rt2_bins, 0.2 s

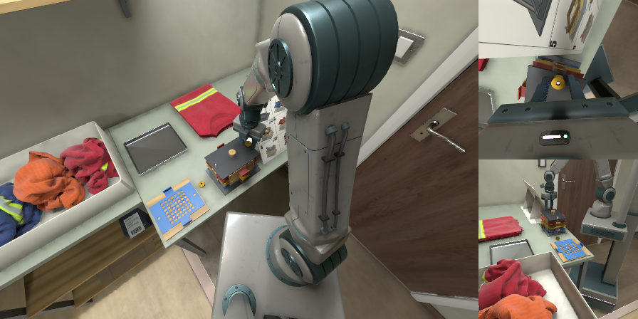R 432 165 135, 0 0 -100, -44 -90 0, 38. Base. Head 6 57. Camera -7 157 703, 54 5 -84, 10 -100 0

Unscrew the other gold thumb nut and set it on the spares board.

0 128 128 128 128 126 49 166 128 128 128 128 128
